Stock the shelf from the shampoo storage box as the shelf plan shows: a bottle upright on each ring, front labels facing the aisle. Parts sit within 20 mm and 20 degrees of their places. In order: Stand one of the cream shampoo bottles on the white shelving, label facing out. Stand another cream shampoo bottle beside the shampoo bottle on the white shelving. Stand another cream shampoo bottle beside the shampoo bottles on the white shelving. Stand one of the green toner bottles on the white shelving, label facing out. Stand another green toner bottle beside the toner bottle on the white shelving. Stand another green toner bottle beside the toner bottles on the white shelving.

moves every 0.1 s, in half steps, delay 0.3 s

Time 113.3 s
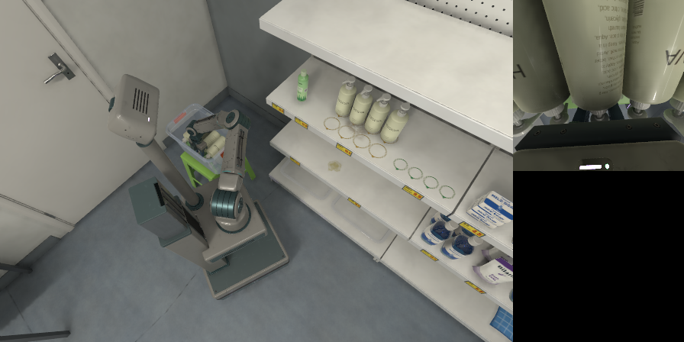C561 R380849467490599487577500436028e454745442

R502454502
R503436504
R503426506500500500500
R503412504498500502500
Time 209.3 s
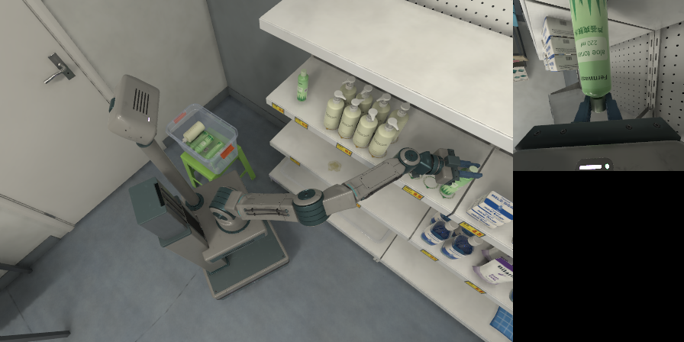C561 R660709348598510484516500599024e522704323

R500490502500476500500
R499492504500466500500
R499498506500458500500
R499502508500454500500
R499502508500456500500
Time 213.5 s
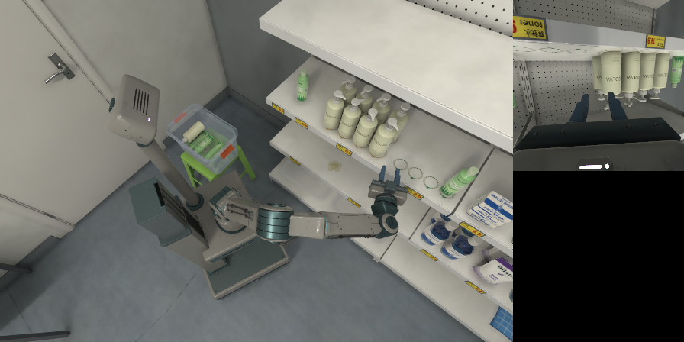C561 R595723364533515593406508532035e494684305

R376542574489456496500
R380544571489458496500
R380542571487458496500
R379544569488460498500
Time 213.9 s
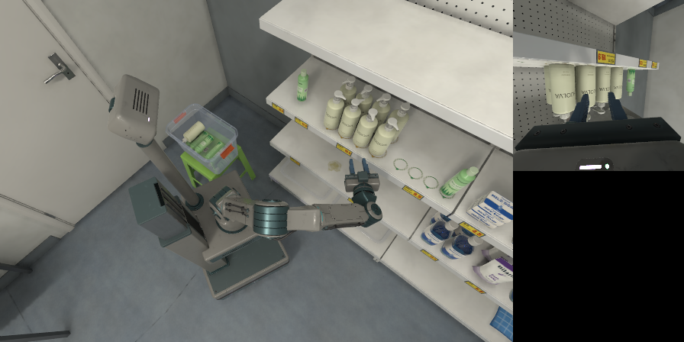C561 R570732379504519598401511502035e491681307

R381544569485462496500
R381544569485464496500
R385544569483466495500
R385542569483466495500
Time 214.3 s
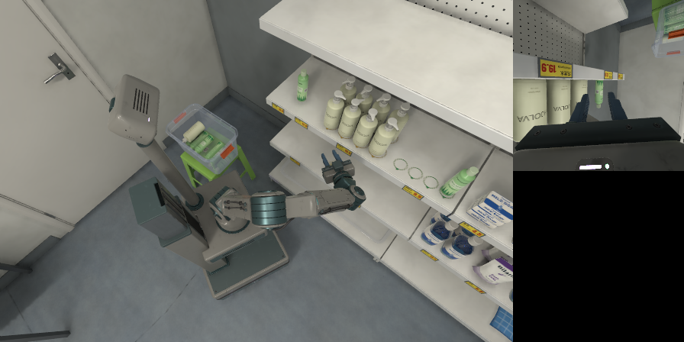C561 R546741394478528594404513474035e490677313

R385542567483466493500
R387542566483466493500
R386544562482466489500
R386544562482464489500
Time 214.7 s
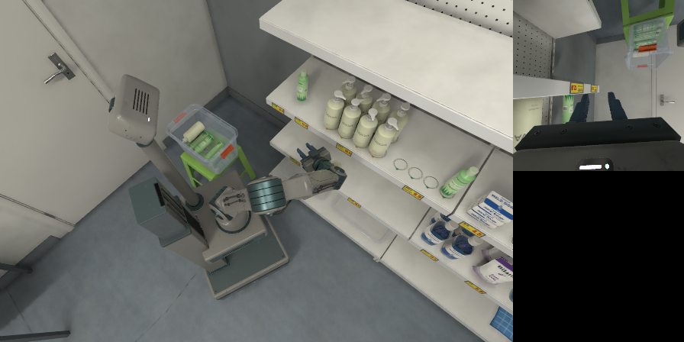C561 R523750408458539582414512450035e489673322

R386544560484462486500
R386542558483462484500
R385542554485460480500
R385542552487458480500
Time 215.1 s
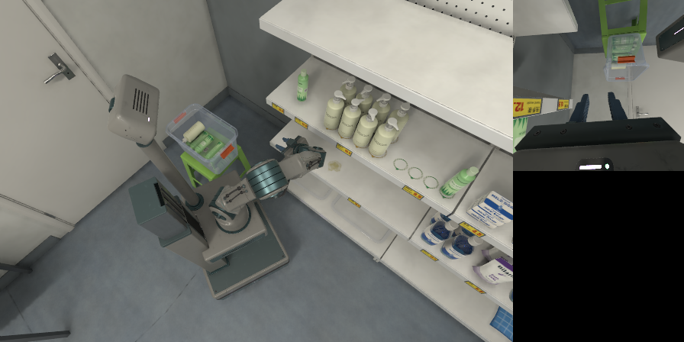C561 R499759422443552564430510429035e489671333

R389544552488456478500
R389544552490454475500
R386542548492452473500
R387540544493452471500
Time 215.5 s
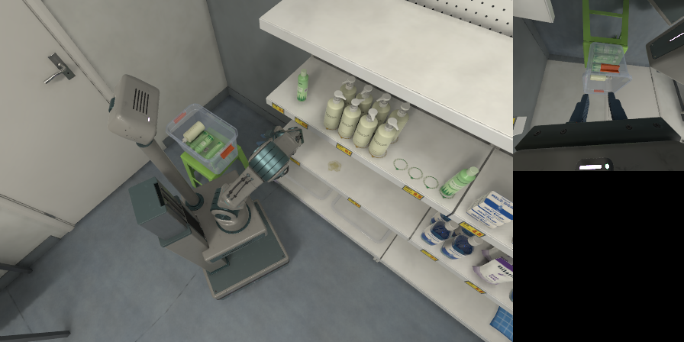C561 R476768434435565540455509411035e491670347

R389534540497452468500
R388530536498452464500
R390524531500454462500
R391520529504456461500
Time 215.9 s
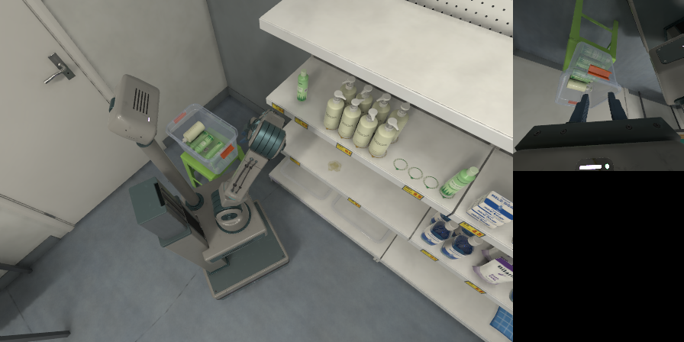C561 R453776444441579514489509401035e490672367

R393516527506458461500
R395514527510460460500
R395510525514460459500
R396508522516460459500
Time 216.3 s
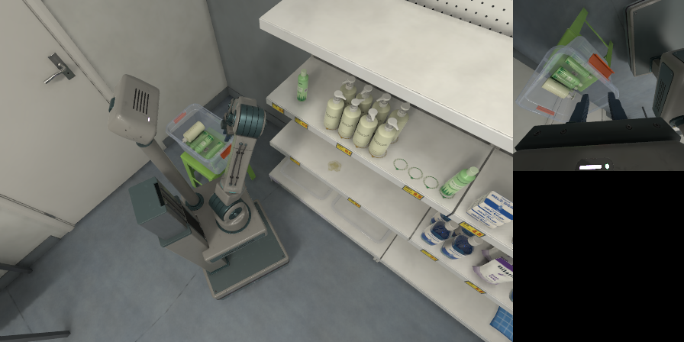C561 R430782451462592498524508403035e476672385

R398504520518460461500
R400504520520462462500
R406500519523464464500
R412500518523466468500
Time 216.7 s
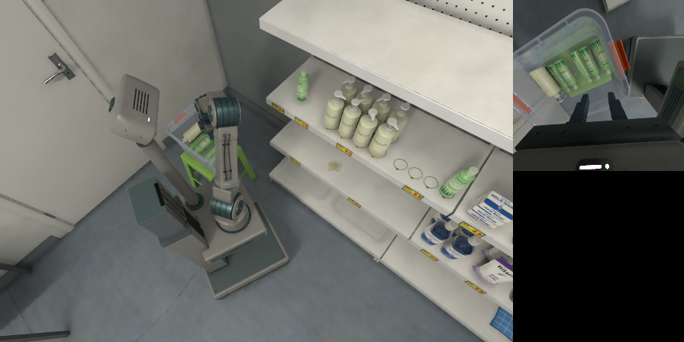C561 R409784456491600499552504415035e455672396

R429498513521474477500
R449498508516482483500
R475498506509490491500
hold
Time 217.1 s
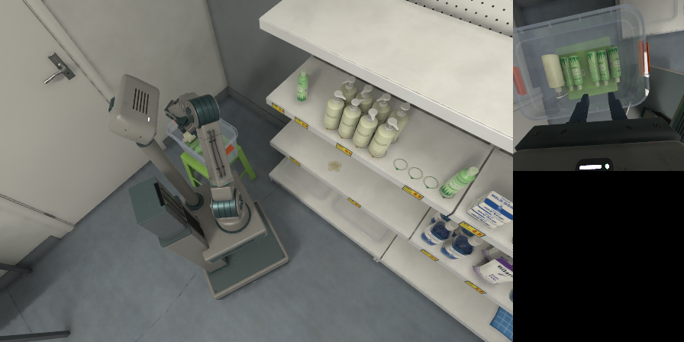C561 R390784460513598515572501431035e436675401

R500500500
hold
hold
hold
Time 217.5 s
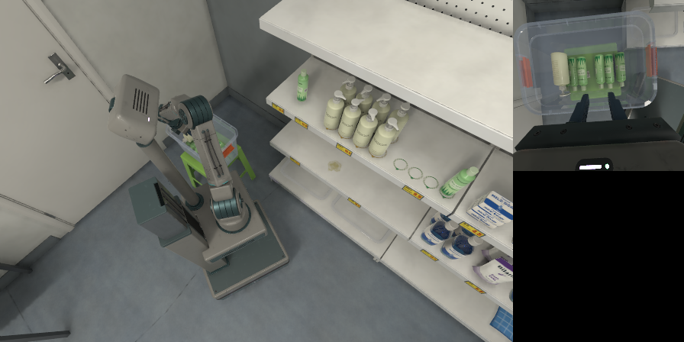C561 R385784461518596521576500435035e429676402

R502500500
R502502498
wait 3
R502520502491500507500
R505544503480500517500
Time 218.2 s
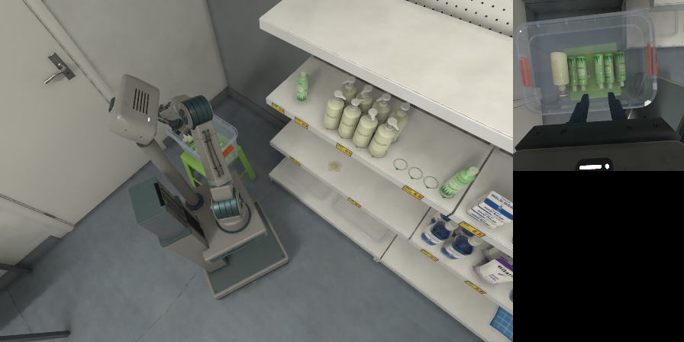C561 R385784461518596521576500435035e429676402

R507570505468500525500
R507582503463500532500
R507592505459500535500
R509598505459500535500
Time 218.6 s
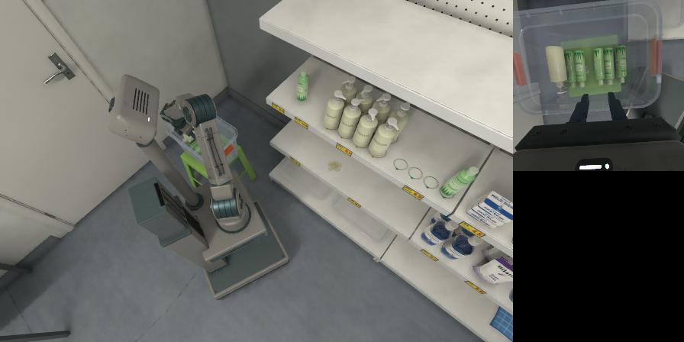C561 R386790461511599512576500435035e432678406

R506604501466500530500
R504606499479502520500
R499604496489500510500
R499604496
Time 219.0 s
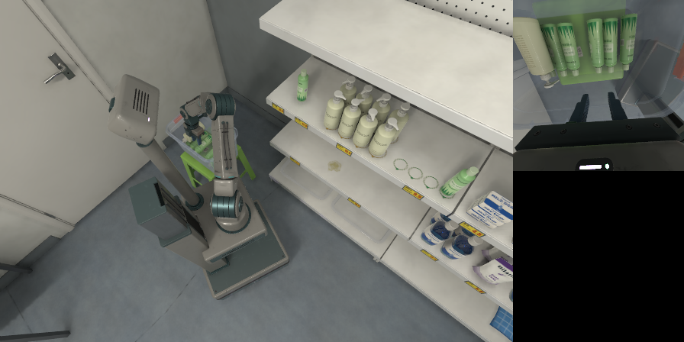C561 R387809462487598484576499435035e445695423

R499604494
R499600496
R499584496e479552520
R500564498
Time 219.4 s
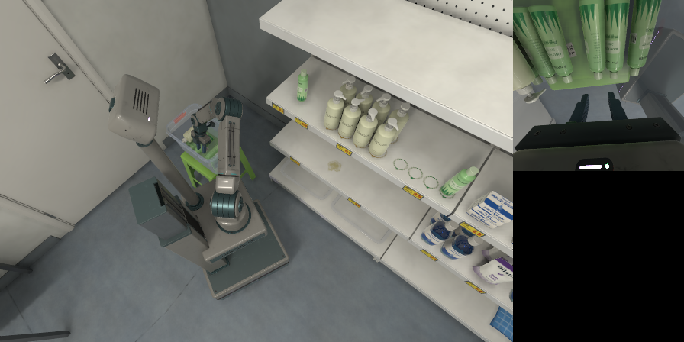C561 R388831461481595477576499436035e450713434

R500534500
hold
hold
hold
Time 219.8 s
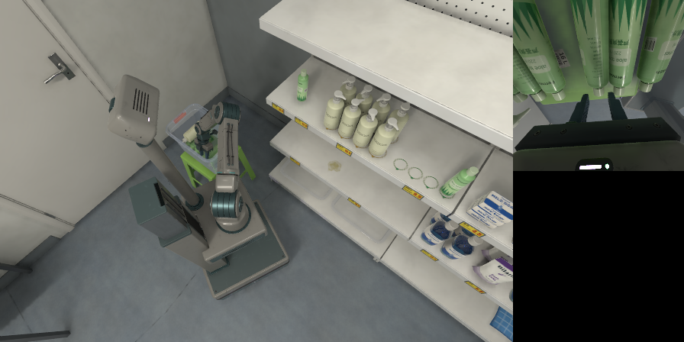C561 R387847461481595477576499436035e446725439

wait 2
R497518494
R495534491502500500500
R494540489
R495532491
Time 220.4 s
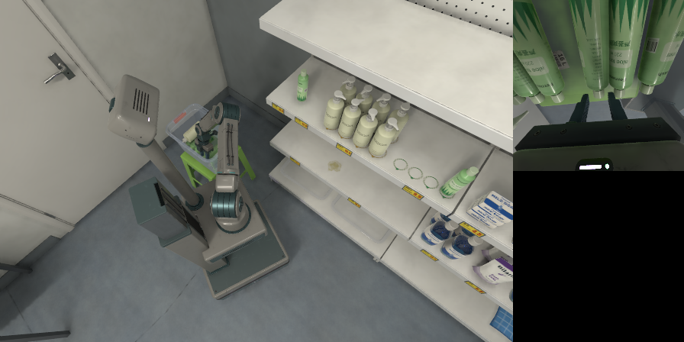C561 R387848461481596477576500435035e446726439

R495530493
R495528493
R497518496
hold
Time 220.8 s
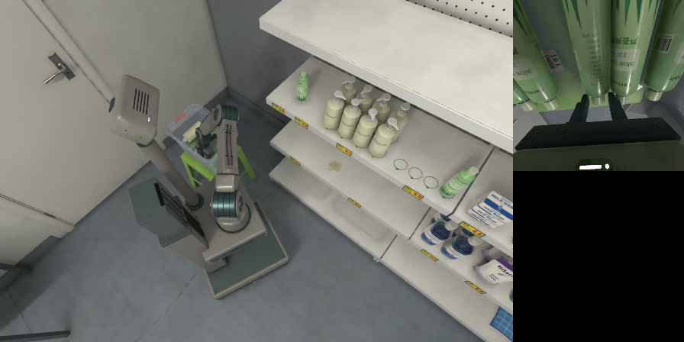C561 R386855459481596478576500435035e443730440

hold
R500500500500500500465
hold
hold
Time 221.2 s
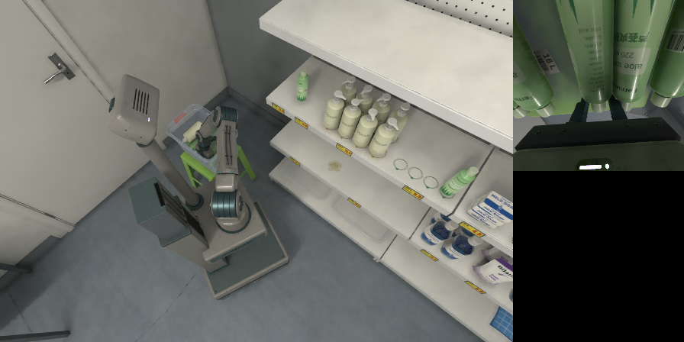C561 R386859458481596478576500435035e442733441

hold
R500496500
R500478500
R500456502
R501442506
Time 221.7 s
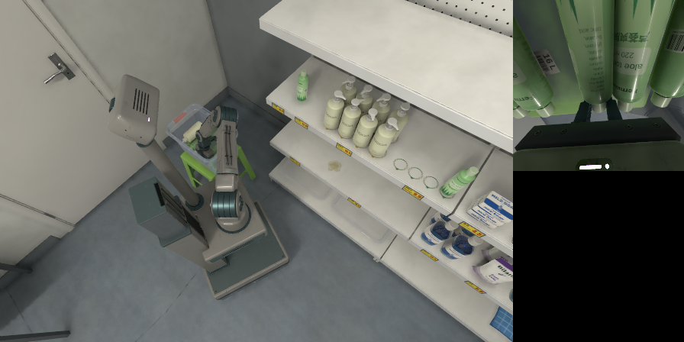C561 R386859458481596478576500435024e442733441

R501436508
R503424506498500500500
R501412506
R503402508498500502500
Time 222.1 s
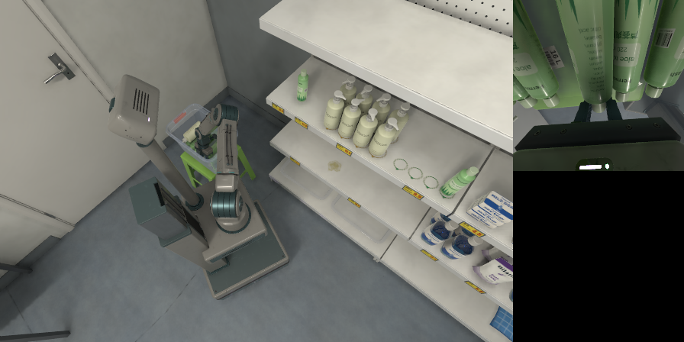C561 R386852459481596478576500435024e444728440

R501396508496498503500
R502390510494498503500
R499390508493500505500
R499386508491500507500
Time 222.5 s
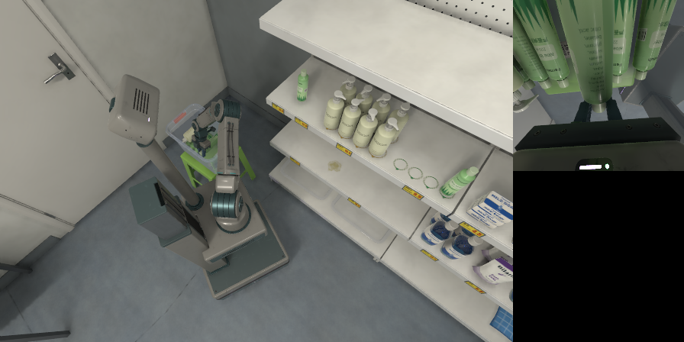C561 R386835460480595477576500435024e448717436

R501384508491500507500
R501386508489500508500
R499396506489500508500e513468478
R501416506491500507500
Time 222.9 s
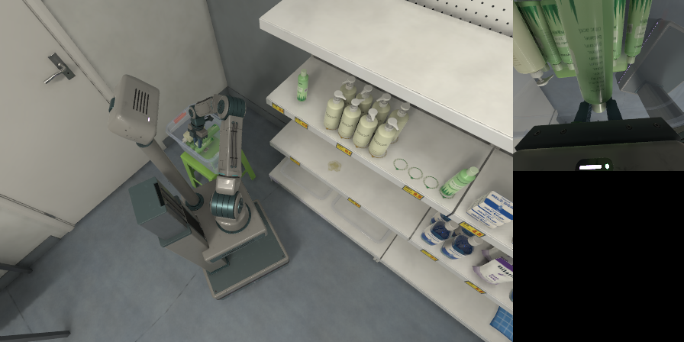C561 R386812462476593472576500435024e454707431

R499438504495498505500
R500466502
R500488500498500500500
hold
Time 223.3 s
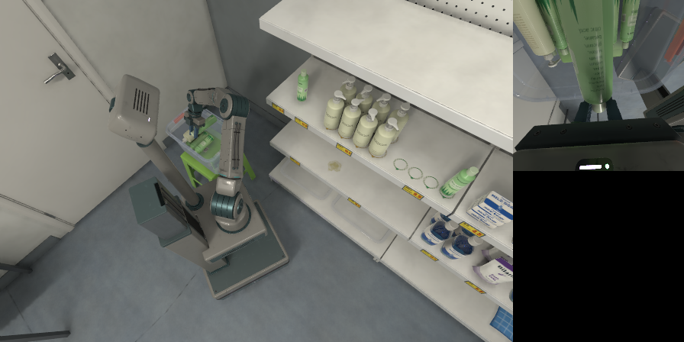C561 R386791463471589465576500435024e458701426

hold
hold
hold
R516492512502512502500
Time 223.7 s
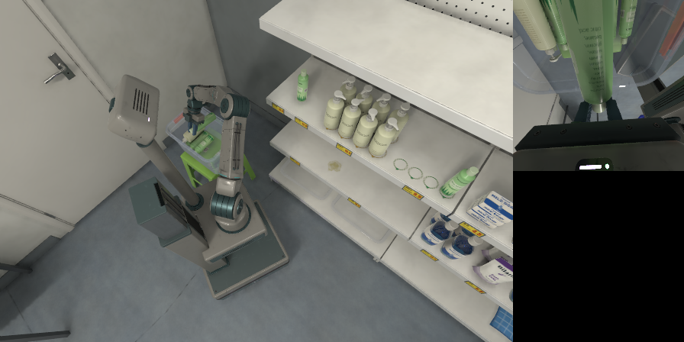C561 R386787463469588463577500436024e459700425

R534486525503524506500
R559476539504538510500
R570472548504546512500
R581468552504552514500
R587468549506556513500
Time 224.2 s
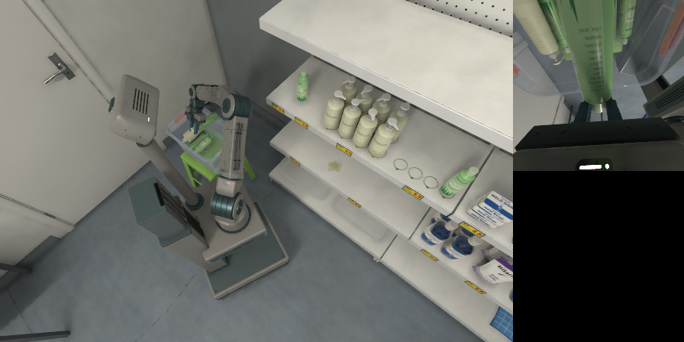C561 R389786466465587467571502430024e462699424

R590466547506556513500
R592462542508556513500
R595460538508556513500
R598460531508556513500
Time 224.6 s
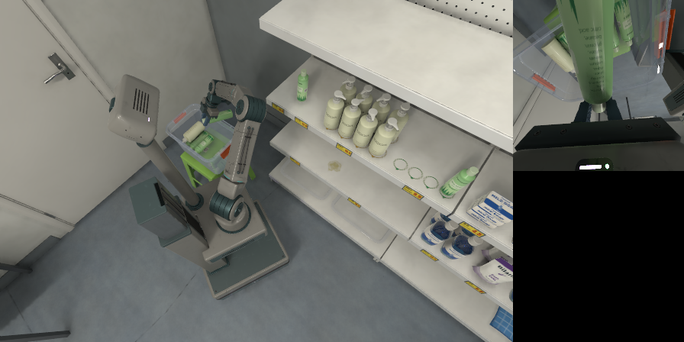C561 R405780476448584485542509410024e476694415

R601458525510554513500
R602456516510554511500
R606454506512556510500
R611452497512556510500
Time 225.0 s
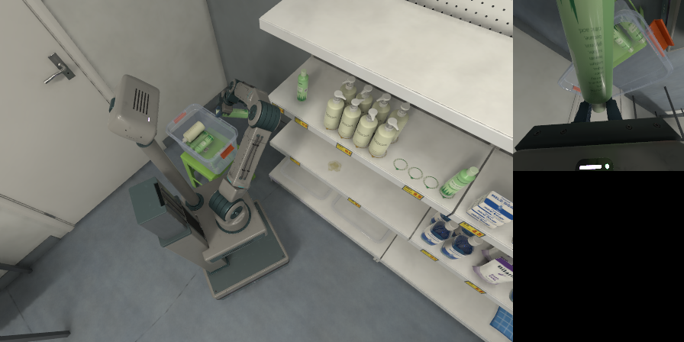C561 R424772483439578512502517401024e489689402

R615448482514554510500e520464394
R615446470514552510500e513466387
R612444452512550510500
R610446442512546510500
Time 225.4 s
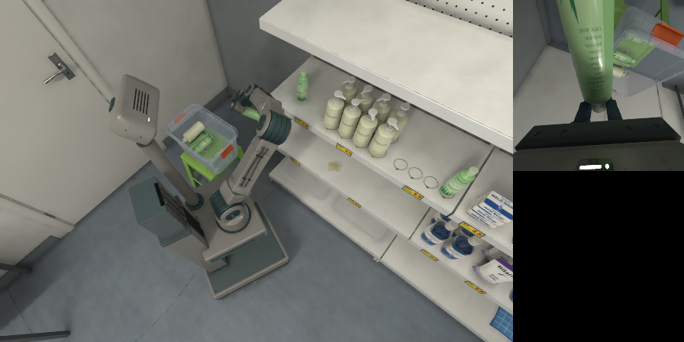C561 R446763485443571542462523410024e496682383

R605446431512542510500
R602448425513540508500
R599448422513540506500
R601448421513542506500
